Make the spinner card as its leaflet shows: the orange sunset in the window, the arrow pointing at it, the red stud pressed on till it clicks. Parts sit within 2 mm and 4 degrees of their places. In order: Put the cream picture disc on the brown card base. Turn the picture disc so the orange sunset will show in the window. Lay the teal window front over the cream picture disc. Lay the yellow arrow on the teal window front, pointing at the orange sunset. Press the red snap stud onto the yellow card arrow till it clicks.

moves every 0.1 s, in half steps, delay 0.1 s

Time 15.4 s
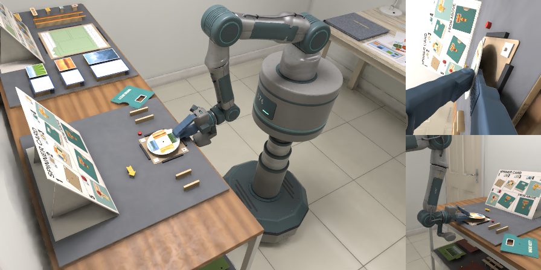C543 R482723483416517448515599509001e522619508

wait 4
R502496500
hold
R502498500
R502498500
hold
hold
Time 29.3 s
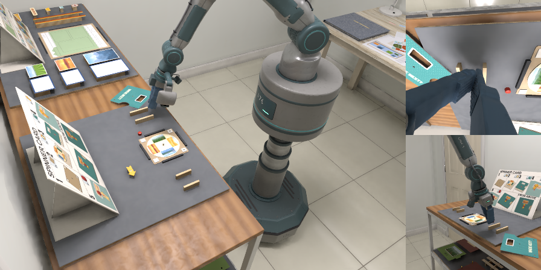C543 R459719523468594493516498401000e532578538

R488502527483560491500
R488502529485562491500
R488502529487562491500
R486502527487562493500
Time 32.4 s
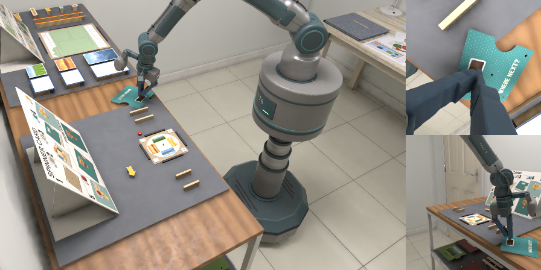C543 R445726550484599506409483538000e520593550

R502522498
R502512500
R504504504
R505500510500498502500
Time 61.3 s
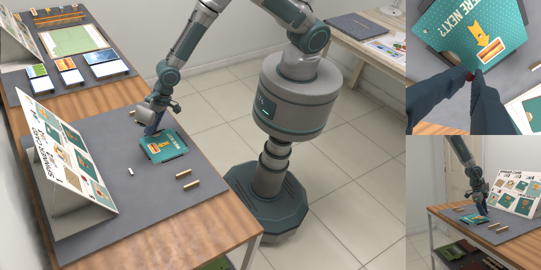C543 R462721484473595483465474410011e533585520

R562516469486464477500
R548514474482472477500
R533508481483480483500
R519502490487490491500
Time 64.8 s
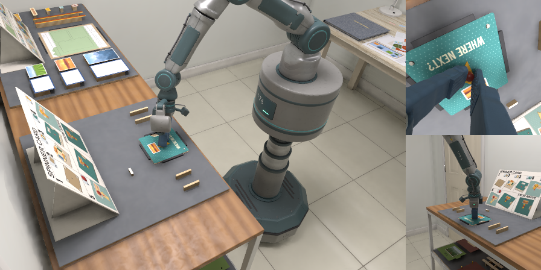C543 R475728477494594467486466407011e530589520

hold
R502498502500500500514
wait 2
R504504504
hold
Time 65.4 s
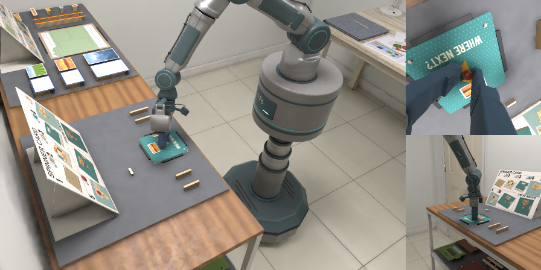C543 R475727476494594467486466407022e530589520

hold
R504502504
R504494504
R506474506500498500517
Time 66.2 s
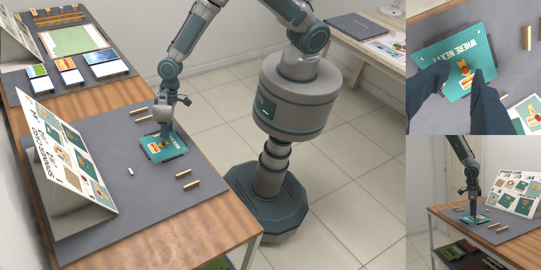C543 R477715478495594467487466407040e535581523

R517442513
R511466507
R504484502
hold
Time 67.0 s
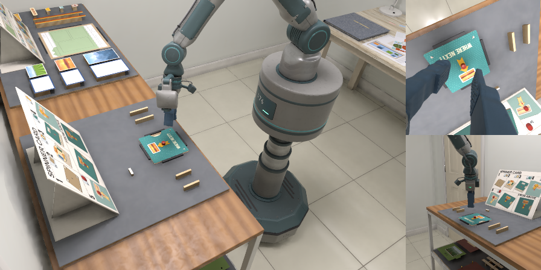C543 R480704480495594467487466407040e542572526

hold
hold
hold
hold
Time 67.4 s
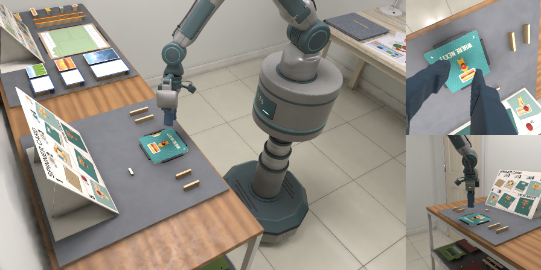C543 R480704480495594467487466407040e542572526

done
